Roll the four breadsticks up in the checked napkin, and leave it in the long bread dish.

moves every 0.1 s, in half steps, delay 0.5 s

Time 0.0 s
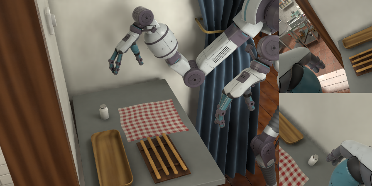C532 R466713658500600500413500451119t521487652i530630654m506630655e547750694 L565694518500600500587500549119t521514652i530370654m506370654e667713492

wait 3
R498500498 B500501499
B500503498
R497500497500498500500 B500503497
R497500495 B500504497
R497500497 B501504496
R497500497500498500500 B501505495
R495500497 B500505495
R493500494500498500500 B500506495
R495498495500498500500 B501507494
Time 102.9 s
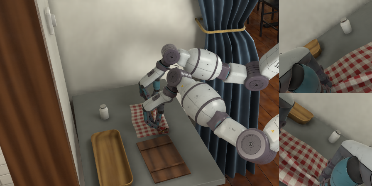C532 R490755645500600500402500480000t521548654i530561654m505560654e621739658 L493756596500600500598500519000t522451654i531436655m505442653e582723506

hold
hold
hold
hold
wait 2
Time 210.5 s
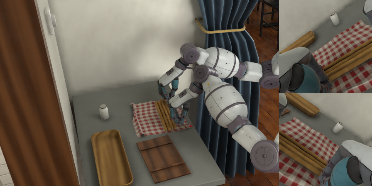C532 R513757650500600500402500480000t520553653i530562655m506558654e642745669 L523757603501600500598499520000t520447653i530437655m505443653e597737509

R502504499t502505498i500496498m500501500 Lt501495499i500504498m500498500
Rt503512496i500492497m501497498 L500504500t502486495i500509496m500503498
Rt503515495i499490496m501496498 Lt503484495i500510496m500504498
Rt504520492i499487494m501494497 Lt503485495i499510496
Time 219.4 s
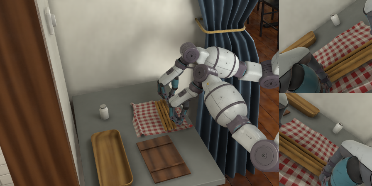C532 R513757650500600500402500480000t519555652i530564655m506564654e642745669 L522757603501600500598499520000t519445652i531436655m506437654e597737509

Ri498482492 Lt504486495
Rt504515494i496490495m500495497 Lt504485495i498512495
Rt504515494i495491496 Lt504487495i498511495
Rt506517494i499487495m501493497 Lt503490497i499509497m501503499
Rt506520492i499485493m501492496
Rt506515494i499488495m501494497
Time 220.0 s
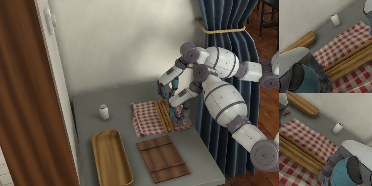C532 R513757650500600500402500480000t520556652i535561654m506563654e642745669 L522757603501600500598499520000t519445652i531436655m505437654e597737509

Rt505509497i500492497m501496498 Lt503495498i499505498m500501499
Rt506511496i500491496m501495498 Lt502497499i499503498
Lt502496499i499504498
Lt503488496i499510496m500504498
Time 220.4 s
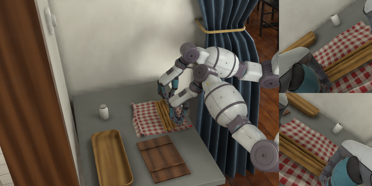C532 R513757650500600500402500480000t518556651i530563654m505564654e642745669 L522757603501600500598499520000t519446652i530435655m506437654e597737509

Rt505513495i499489496m501494497 Lt504485494i499512495
Rt505514495 Lt504486495i499511496
Rt505513495 Lt503488496i499510496
Rt505510496i500491496m500495497 Lt504487495i499511496m501504498
Rt505510497m500495498 Lt503489496i499509496m501503498
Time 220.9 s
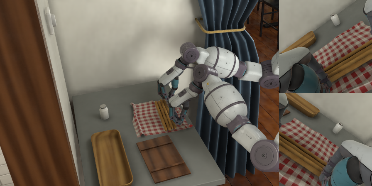C532 R513757650500600500402500480000t518556652i530564654m506565655e642745669 L522757603501600500598499520000t519446653i530435655m506436654e597737509

Rt505512496i499490496
Rt505516494i498488495m501493497 Li499510496m500504498
Rt505510496i499491496m501495497 Lt504484494i498513495m500506498
Rt505508497i499492497m501496498 Lt504483493
Rt505509497m501495498 Lt504488496i499510496m501504498
Rt505516494i499488495m501493497 Lt503493498i500507497m501502499
Rt505515495i499488495m501494497
Rt505512496i499490496m500495497 Lt503489496i499509496m500503498
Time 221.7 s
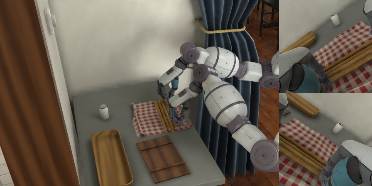C532 R513757650500600500402500480000t518556652i530563654m505564655e642745669 L522757603501600500598499520000t519445652i531435655m506437654e597737509

Rt505510497i499492497 Lt504488495i499510496m500504498
Rt505509497m500495498 Lt504487495i499511496
Lt504485494i499512495m501505497
Rt505508497i499493497m501496498 Lt504482493i499514494m501506497
Rt504506498i499494497m501497498 Lt504483493m501505497
Rm501496498 Lt504481493i498514494m501506497
Rt505512496i499490496m501494497 Li498514494
Rt505516494i499487495m501493497 Lt505481492
Lt504486495i500511496m500505498
Rt505512496i499490496m500494497 Lt504487495m500504498
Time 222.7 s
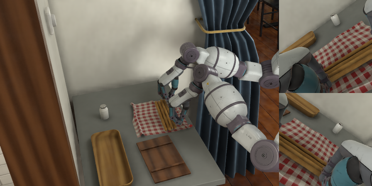C532 R513757650500600500402500480000t518556652i530563655m505564655e642745669 L522757603501600500598499520000t519445652i530436654m506437654e597737509

Rt505510497i499492497m500495498
Rt505509497 Lt503490496i499509496m500503498
Rt505509497i500493497
Rt504506498i500494498m501496498 Lt504488496i499510496m500504498
Lt505480492i499515494m501507497
Rt504508497i499493497
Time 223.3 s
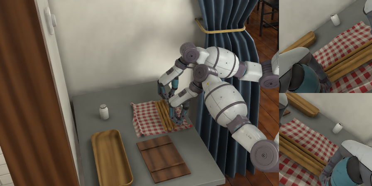C532 R513757650500600500402500480000t518556652i530563654m506565655e642745669 L522757603501600500598499520000t519445652i530435655m506437654e597737509

Rt504507498 Lt504486495i499511495m501505498
Rt504508497 Lt503489496i498509496m500504498
Rt504511496i499491496m500495497
Rt505512496 Lt504487495i498511496
Rt505515494i499488495m500493496 Lt504487495
Rt505516494 Li499511496m501504498
Rt505515494 Lt504490496i499509496m501503498
hold
Rt505514495m501494497 Lt504487495i499511495m501504497
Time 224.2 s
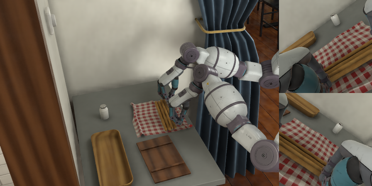C532 R513757650500600500402500480000t518556652i530563654m506565655e642745669 L522757603501600500598499520000t519445652i530435655m505437654e597737509

Lt505477490i499517492m501507496
Lt506474489i499520492m501509496
Rt505512495i498490496 Lt506473488i500520491
Rt505511496i498491496m501495497 Lt506476490i500518492m500508496
Lt504487495i497510495m500505497
Rt505515494i499488495m501493497 Li498510496m500504498
Rt506518493i499486494m501492496
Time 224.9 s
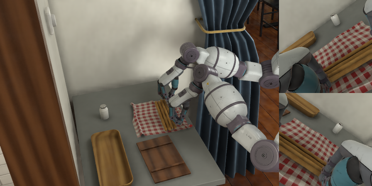C532 R513757650500600500402500480000t518556652i531563654m505564654e642745669 L522757603501600500598499520000t518445652i528436654m506437654e597737509

Lt504484493i498513494m501506497
Rt505516494i498488495m501493497 Lt504486495i500512495m501505498
Rt505515494 Lt505485494i500513494m501506497
Rt505514495i498489496 Lt505480492i499516493m500507496
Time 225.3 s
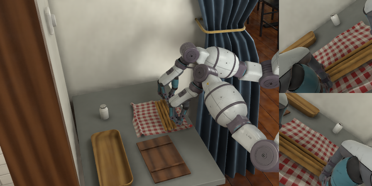C532 R513757650500600500402500480000t518556651i530564654m506565654e642745669 L522757603501600500598499520000t520444652i532436654m506437654e597737509

Rt505513496i499489496m500494497 Lt505481493i498514494
Rt505511496i500490496 Lt505480492i499515494
Rt505507498i500493497m500496498 Lt505483494i500514495m501506498
Rt504504499i500495498m500497498 Lt505489496i500511496m501504498
Rt504507498i499494498m501496498 Lt504492498i499508497m501503499
Rt504508497i499493497 Lt503496499i499505498m501502499
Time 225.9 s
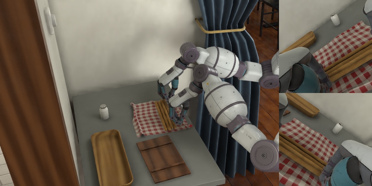C532 R513757650500600500402500480000t518556651i530564655m506565655e642745669 L522757603501600500598499520000t519445652i530436654m506436654e597737509

Lt503494498i499506497
Lt503496499i499505498m500502499
Rt505512496i499490496m500494497 Lt503492497i499508497m500503498
Rt505515494i499488495m500493496 Lt504488496i499510496m500505498
